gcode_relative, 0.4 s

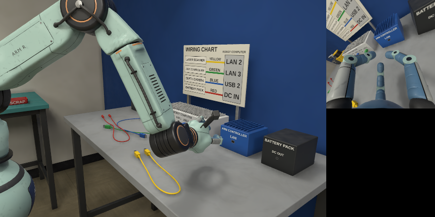R 567 -257 109, 90 36 -25, -7 -44 -89, 27, tips 0 -21 146, 18 11 146, -19 11 147. Base. Camera 19 -776 381, 56 79 -24, 82 -58 0

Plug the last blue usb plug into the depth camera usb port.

G91 G1 X-6.3 Y41.1 Z9.8 A-7.4 B12.3 C-6.9 S26.9
